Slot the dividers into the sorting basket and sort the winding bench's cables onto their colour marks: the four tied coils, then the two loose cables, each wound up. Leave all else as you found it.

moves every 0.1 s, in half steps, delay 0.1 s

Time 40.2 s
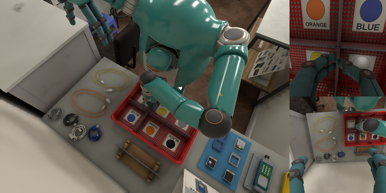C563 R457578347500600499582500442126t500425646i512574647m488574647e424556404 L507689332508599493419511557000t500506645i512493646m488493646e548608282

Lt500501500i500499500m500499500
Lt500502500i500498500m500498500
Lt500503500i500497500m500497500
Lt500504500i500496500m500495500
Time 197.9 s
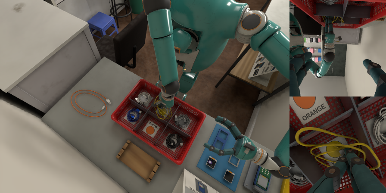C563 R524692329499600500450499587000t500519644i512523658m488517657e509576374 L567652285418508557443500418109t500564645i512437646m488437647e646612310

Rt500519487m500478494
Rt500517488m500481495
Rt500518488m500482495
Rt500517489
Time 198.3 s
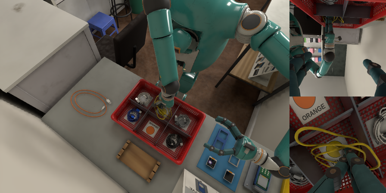C563 R524692329499600500450499587000t500520644i512523658m488518657e509576374 L567652284418508557443500418109t500564645i512437646m488437647e646612310

Rt500518487m500477494
Rt500516489m500481496
Rt500517488m500483497
Rt500517489m500486497
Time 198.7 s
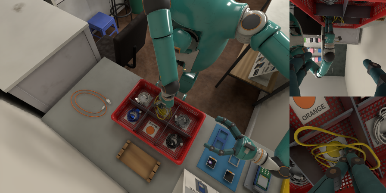C563 R524692329499600500450499587000t500520644i512523658m488518657e509576374 L567652285418508557443500418109t500564645i512437646m488437647e646612310

R501508501t500518487
R500490503t500517489m500487498
R500474503t500517488m500492499
R500462500t500516489m500494499e506466514
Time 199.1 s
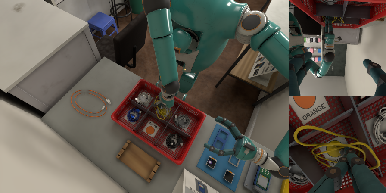C563 R524691329499600500450499586000t500521644i512523658m488519657e509575374 L567652284418508557443500418109t500564645i512437646m488437647e646612310

R500458503499492499500m500491499e496468516
R499452504500478500500t500518488e476470515
R496448504500464500500t500516489e465470518
R494450506501452499500t500518488
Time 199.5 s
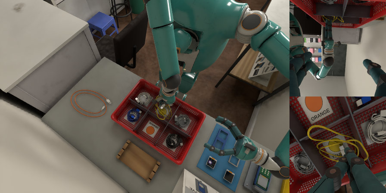C563 R524680330499600499441501580000t500521644i512523658m488522658e505566378 L567652284418508556443500418109t500564645i512437646m488437647e646612310

R494452506500452500500t500516489
R496464510501458501500t500517488
R497476506503470500500t500515490
R499490501501486499500t500516489
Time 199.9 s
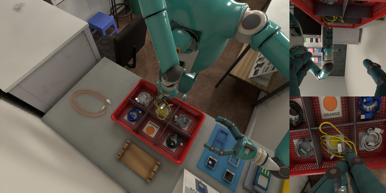C563 R523671331499600499418500557000t500521644i512523658m488522658e500562382 L567652284418508557443500418109t500564645i512437646m488437647e645612310

Rt500517488
Rt500516489
Rt500517488
hold
Rt500516489
hold
R500502500t500517488
Rt500516489
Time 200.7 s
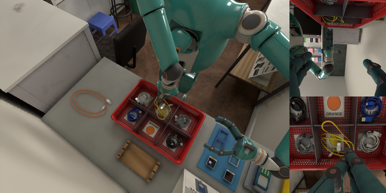C563 R523670331500600499416500554000t500521644i512523658m488522658e499562382 L567652284418508557443500418109t500564645i512437646m488437647e645612310

R500502500t500517488
Rt500516489
R500502497t500517488
R500504477t500516489
R502506456500502500500t500517488e494536480
R500508438500504500500t500516489e489556472
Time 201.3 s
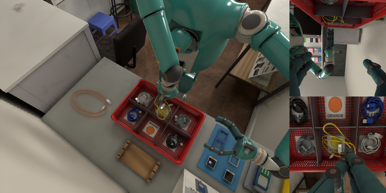C563 R523671328500600499416500554000t500521644i512523658m488522658e499563381 L567652284418508557443500418109t500564645i512437646m488437647e645612310

R497510429500506500500t500517488e496564470
R497514435t500516489e506560475
R497516446t500517488e506558477
R497518460t500516489e497552483
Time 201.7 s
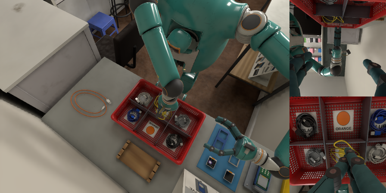C563 R522674313500600500418500557000t500521644i512523658m488522658e499579374 L567652284418508556443500418109t500564645i512437646m488437647e646612310

R497516472t500517488
R497510486t500516489
Rt500517488
Rt500516489
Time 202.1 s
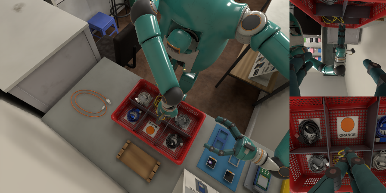C563 R522676309500600499418500557000t500521644i512523658m488522658e499584372 L567652284418508557443500418109t500564645i512437646m488437647e646612310

Rt500517488
R500502500t500516489
R499510496t500517488
R499518490t500516489
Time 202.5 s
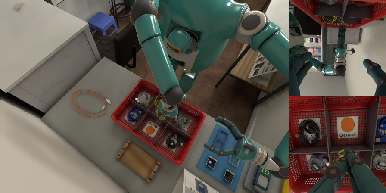C563 R522676309500600499418500557000t500521644i512523658m488522658e499584372 L567652284418508557443500418109t500564645i512437646m488437647e646612310

R499522493t500517488
R499520499t500516489
R504516507t500517488
R510508516t500516489
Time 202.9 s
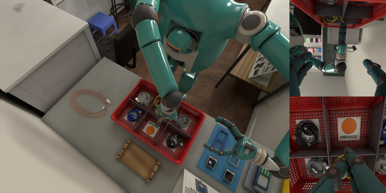C563 R522681308500600499418500557000t500521644i512523658m488522658e499588371 L567652284418508557443500418109t500564645i512437646m488437647e646612310

R513502521t500517488
R514500523t500516489
R514502523t500517488
R513504521t500516489
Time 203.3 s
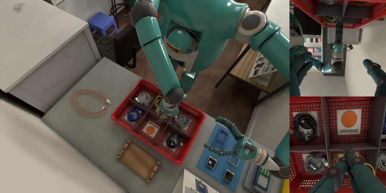C563 R525681313500600499418500557000t500521644i512523658m488522658e499585372 L567652284418508557443500418109t500564645i512437646m488437647e646612310

R506514514t500517488
R501524504t500516489
R500528503t500517488
R497528503t500516489
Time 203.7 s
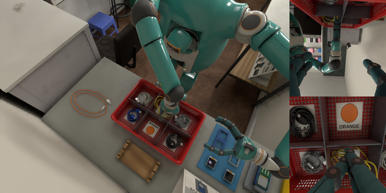C563 R526685315500600499418500557000t500521644i512523658m488522658e499585372 L567652284418508557443500418109t500564645i512437646m488437647e646612310

R496526501t500517488i500488498
R499526501i500489499
R500516500t500516489i500491499
R500506500t500518487i500494499
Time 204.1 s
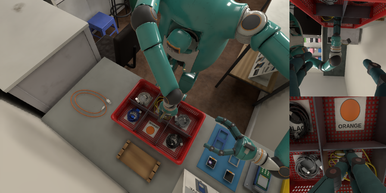C563 R525690316500600499418500557000t500521643i512522658m488522658e499589371 L567652284418508557443500418109t500564645i512437646m488437647e646612310

Ri500492499
Rt500516489i500491499
R500496500t500517488i500494499e507494501
R500482500t500518486i500493499
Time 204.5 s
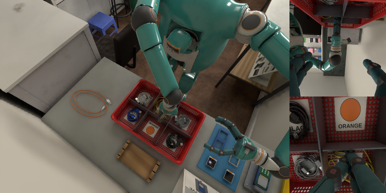C563 R525690316500600499418500557000t500522643i512523658m488523658e499589371 L567652284418508557443500418109t500564645i512437646m488437647e646612310

R501464499t500515489
R501456501t500515490i500488498
R501452501
R499450501
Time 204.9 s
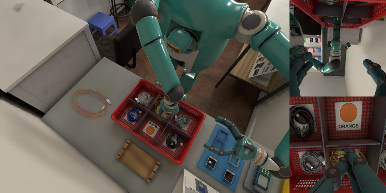C563 R526683316500600499418500557000t500522643i512522657m488523658e499585373 L567652284418508557443500418109t500564645i512437646m488437647e645612310

R493450504500496500500i500488498
R474454514500484500500t500517488
R455464522500474500500t500515489e460462522
R439472527500466500500
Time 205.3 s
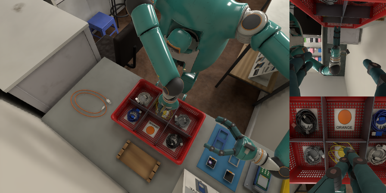C563 R522673318500600499414500550000t500522643i512521657m488523658e495577376 L567652284418508557443500418109t500564645i512437646m488437647e645612310

R436478527501464501500t500515490
R446482522501470501500t500517488
R463488517501478499500t500516489
R482494510501488499500t500515490
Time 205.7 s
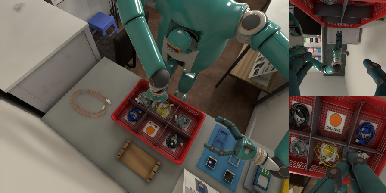C563 R510668323500600499404500529000t500522643i512521657m488523658e484571381 L567652284418508557443500418109t500564645i512437646m488437647e646612310

hold
hold
Rt500514490
Rt500512492i500493499m500487498
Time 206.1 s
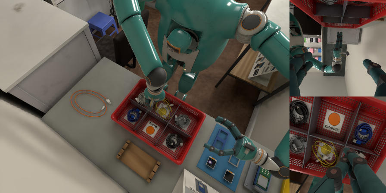C563 R508668324500600499403500526000t500522643i512521657m488523658e482571383 L567652284418508557443500418109t500564645i512437646m488437647e646612310

Rt500498501i500502500m500497499
Rt500467512i500522499m500517499
Rt500434512i500538495m500541494
Rt500410503i500550489m500546492
Rt500433495i500537490m500540490
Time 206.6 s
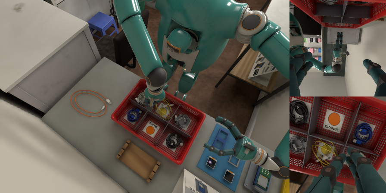C563 R508668324500600499403500526020t500497653i512536657m488533657e482571383 L567652284418508557443500418109t500564645i512437646m488437647e646612310

Ri500522492m500523492
Rt500481493
hold
R496502501500498500500t500498497i500497499m500498499
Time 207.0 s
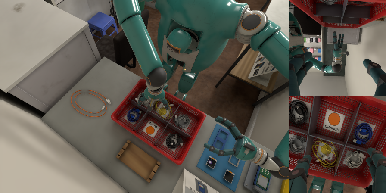C563 R508668324500600499403500526124t500431648i512572647m488572648e482571383 L567652284418508557443500418109t500564645i512437646m488437647e646612310

R472504508499486501500t500510499i500488500m500489500
R443506520500474503500i500488500
R416504527499464504500t500511499i500489499m500490499e448494532
R401504531499456504500t500508499i500489499m500490499e439494541
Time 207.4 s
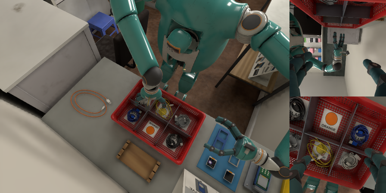C563 R503668326499600499401499516112t500435646i512563647m488564647e477571385 L567652284418508557443500418109t500564645i512437646m488437647e646612310

R395504531500452506500i500488500m500490500e435500545
R394508532500452506500t500505500i500487500m500488500e433508546
R394504532499452507500t500506500i500487496m500488499e436508552
R394502532499452504500t500507500i500488492m500489496e440508556
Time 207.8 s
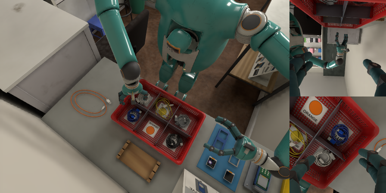C563 R478670333496600497403495478089t500443645i512548646m488551647e460572397 L567652284418508557443500418109t500564645i512437646m488437647e646612310

R397500532499452504500t500508500i500487485m500488490
R397502535500452506500t500509499i500488487m500486485
R399516535500454506500t500509496i500489492m500488488
R409536531500460506500t500510492i500489497m500489493
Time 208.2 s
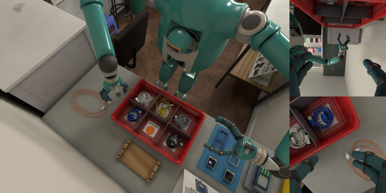C563 R458670339494600494415492449066t500451645i512533633m488536638e451574407 L567652284418508557443500418109t500564645i512437646m488437647e646612310

R439566521499474504500t500510489i500494500m500490498e476538513
R472584508499488501500t500512487i500495499m500494499e490544487
R492580503t500510491i500495500m500494499
R499558501t500508495i500496500m500496500
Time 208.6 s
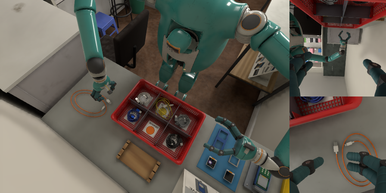C563 R444683344493599493427490432042t500465634i512524631m488524631e445582410 L567652284418508557443500418109t500564645i512437646m488437647e646612310

R500528500499500501500t500506499m500497500
Rt500506500m500498500
R500500500t500504500
Rt500505499i500498499m500498499
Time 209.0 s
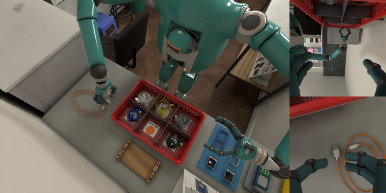C563 R444690344493599492427489432028t500475630i512520631m488520631e445587408 L567652284418508557443500418109t500564645i512437646m488437647e646612310

R500504500t500503500i500500499m500499500
R500520500503496497500t500503499i500498499m500497499
R500538500507492496500t500501500i500501500m500501500
R500540500507492496500i500501501m500501500
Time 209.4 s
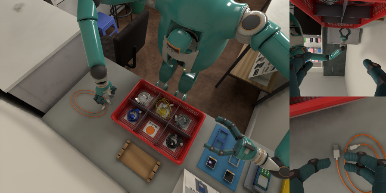C563 R444692344493600493428490431024t500478629i512519630m488519630e445588408 L567652284418508557443500418109t500564645i512437646m488437647e646612310

R501532499
R501524501501498499500
R504520504
R508512509
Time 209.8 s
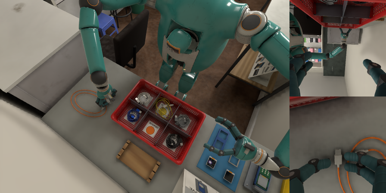C563 R444700344496600496431495428024t500479629i512520631m488520630e445596406 L567652284418508557443500418109t500564645i512437646m488437647e646612310

R513506513e503490500
R514500514
R517500514
R515500516
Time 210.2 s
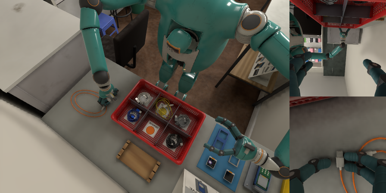C563 R447701347496600496431494428024t500479629i512520631m488520630e445594406 L567652284418508557443500418109t500564645i512437646m488437647e646612310

R513500513
R504502504
R497506497
R496506496
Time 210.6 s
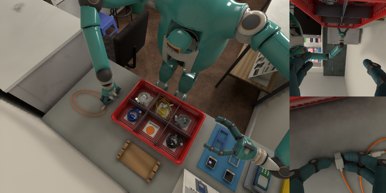C563 R449701349496600496431494428024t500479629i512520631m488520630e445593406 L567652284418508557443500418109t500564645i512437646m488437647e645612310

Rt500500501
hold
hold
R500504500500496500500t500504501i500495500m500495500
R497504500500488500500
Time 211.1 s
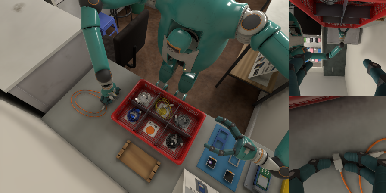C563 R449701349496600496431495428024t500479629i512520631m488520630e445593406 L567652284418508557443500418109t500564645i512437646m488437647e645612310

R497502500500482500500t500504501i500495500
R496502501501478499500t500503501i500495500m500495500
R496502501501482499500i500495500m500495500
R496504501t500502501i500495500m500495500
